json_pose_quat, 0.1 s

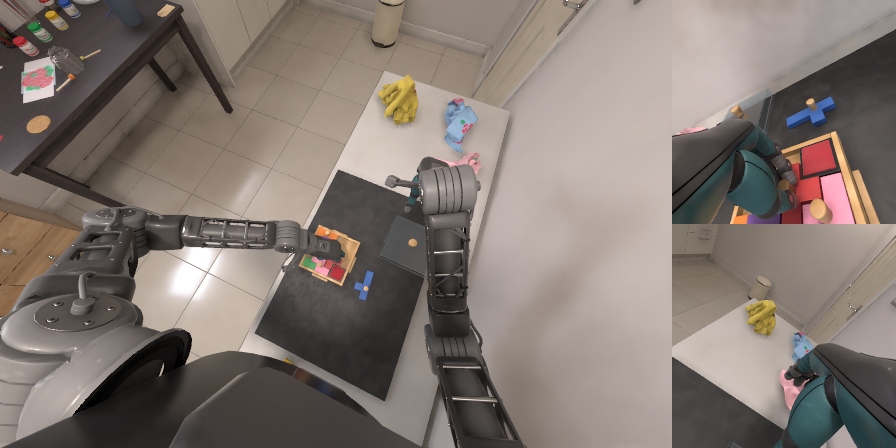R 527 -55 310, 0 0 -100, 100 0 0, 96, tips 15 -12 123, 21 106 124, 4 106 125, -13 107 122. L 316 91 48, 1 -5 -100, -34 94 -5, 6, tips 15 -37 125, 24 -58 125, 6 -59 125, -10 -42 57. Camera 207 21 824, 28 13 -95, 41 -91 0
{"right": {"position": [0.527, -0.055, 0.310], "rotation": [0.000, -0.707, -0.707, 0.000], "gripper": 0.096, "thumb": [0.015, -0.012, 0.123], "index": [0.021, 0.106, 0.124], "middle": [0.004, 0.106, 0.125], "ring": [-0.013, 0.107, 0.122]}, "left": {"position": [0.316, 0.091, 0.048], "rotation": [0.002, -0.171, 0.985, -0.027], "gripper": 0.006, "thumb": [0.015, -0.037, 0.125], "index": [0.024, -0.058, 0.125], "middle": [0.006, -0.059, 0.125], "ring": [-0.010, -0.042, 0.057]}}

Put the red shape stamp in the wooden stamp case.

{"right": {"position": [0.527, -0.055, 0.311]}, "left": {"position": [0.316, 0.092, 0.049], "rotation": [0.003, -0.175, 0.984, -0.027], "gripper": 0.000, "thumb": [0.015, -0.044, 0.123], "index": [0.023, -0.055, 0.124], "middle": [0.006, -0.056, 0.124]}}
